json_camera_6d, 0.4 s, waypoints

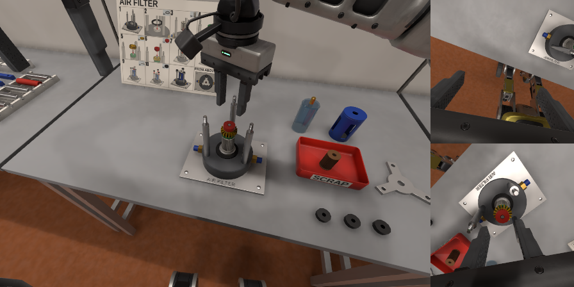R 32 -80 366, 0 64 76, -77 -49 41, 40. L -203 -106 237, 0 64 77, 100 7 -6, 110. Base. Head 5 50. Camera 427, 0 -64 -77
{"right": {"position": [0.032, -0.080, 0.366], "rotation": [-0.643, 0.584, -0.496, -0.766, -0.493, 0.412], "gripper": 0.040}, "left": {"position": [-0.203, -0.106, 0.237], "rotation": [0.087, -0.763, 0.640, 0.996, 0.066, -0.056], "gripper": 0.110}, "base": [0.000, 0.000, 0.000], "head": [0.086, 0.873]}

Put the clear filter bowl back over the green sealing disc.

{"right": {"position": [0.042, -0.097, 0.354], "rotation": [-0.408, 0.697, -0.590, -0.913, -0.313, 0.261], "gripper": 0.040}, "left": {"position": [-0.204, -0.106, 0.237], "rotation": [0.086, -0.763, 0.640, 0.996, 0.066, -0.056], "gripper": 0.110}, "base": [0.000, 0.000, -0.001], "head": [0.086, 0.871]}
